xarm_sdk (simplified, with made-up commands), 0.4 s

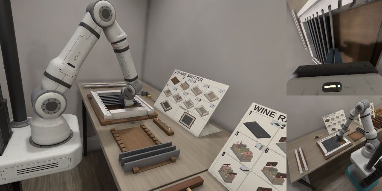R 443 240 43, -3 71 -71, 3 -71 -71, 5. Base. Camera 126 -706 445, 41 85 -32, 91 -41 9
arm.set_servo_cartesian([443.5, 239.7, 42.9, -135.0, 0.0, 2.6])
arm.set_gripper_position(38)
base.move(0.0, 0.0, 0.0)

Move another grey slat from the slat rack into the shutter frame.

arm.set_servo_cartesian([443.6, 240.7, 41.7, -135.0, 0.0, 2.6])
arm.set_gripper_position(123)
base.move(0.1, 0.0, 0.0)
